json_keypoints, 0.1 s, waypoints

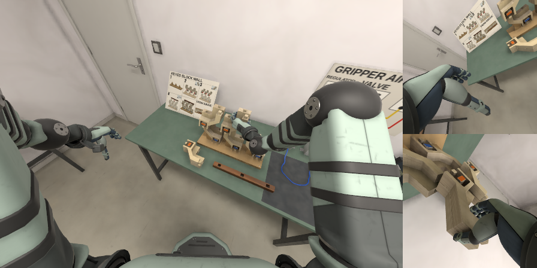R 635 -187 281, 90 -40 -16, 41 91 -1, 53, tips 13 6 105, 18 72 106, 4 72 106, -10 72 102. L 420 334 329, 0 0 -100, -100 0 0, 79, tips 13 7 104, 17 -85 105, 3 -85 106, -11 -86 102. Base. Camera 134 2 726, 66 2 -75, 2 -100 0
{"right": {"points": [526.5, -138.8, 300.1, 619.8, -220.5, 281.0, 649.5, -153.5, 280.3], "thumb": [13.3, 5.9, 104.7], "index": [17.7, 71.9, 106.5], "middle": [4.1, 71.6, 105.6], "ring": [-9.8, 72.2, 102.4]}, "left": {"points": [419.4, 333.7, 449.0, 370.3, 333.9, 328.8, 469.4, 334.1, 329.2], "thumb": [13.0, 6.7, 104.4], "index": [17.5, -84.8, 105.4], "middle": [3.0, -85.2, 105.7], "ring": [-10.9, -85.9, 102.2]}, "base": [0.0, 0.0, 0.000]}

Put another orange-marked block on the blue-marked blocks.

{"right": {"points": [526.4, -138.7, 301.3, 622.5, -214.1, 282.0, 646.6, -159.6, 281.6], "thumb": [14.0, 46.0, 93.7], "index": [16.8, 53.1, 104.5], "middle": [4.0, 51.9, 101.4], "ring": [-9.5, 66.2, 102.2]}, "left": {"points": [418.7, 333.3, 449.3, 369.1, 333.6, 329.1, 469.2, 333.7, 329.5], "thumb": [12.9, 7.4, 104.9], "index": [17.4, -85.8, 105.6], "middle": [3.0, -85.1, 105.7], "ring": [-11.0, -85.9, 102.2]}, "base": [0.3, -0.1, 0.000]}
